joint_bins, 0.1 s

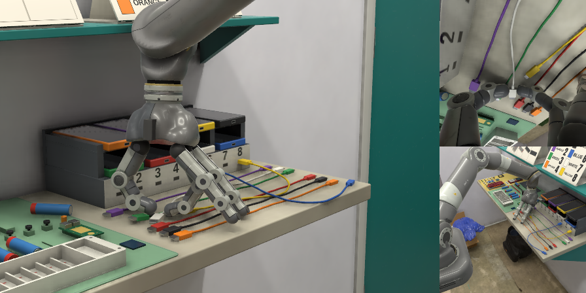R joints -51 63 -36 70 -113 -72 -4, 627 388 8, -6 12 -99, -86 -51 -1, 13, tips 0 -19 158, 30 124 157, 0 17 160, -30 125 157. Torso joints 781. Camera -204 1060 352, 70 -68 -22, -70 -72 -1

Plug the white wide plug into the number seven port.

128 128 128 128 128 128 128 9 128 130 128 128 128 128 128 126 128 128 128 128 128
